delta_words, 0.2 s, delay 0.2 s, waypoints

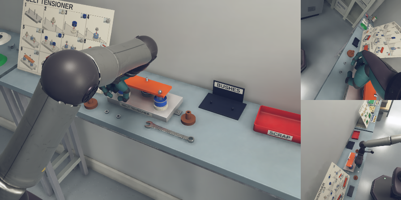R -149 682 829, 0 100 0, -86 0 52, 11, tips 17 29 106, 18 65 108, 7 44 74, -10 40 66, -22 39 59. Base. Camera 1641, -4 64 77, 100 6 0

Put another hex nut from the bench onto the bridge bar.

R left 1 down 1 tipaway 0 close 1t500500500i500500500m500500500r500500499l501500500 B500500500
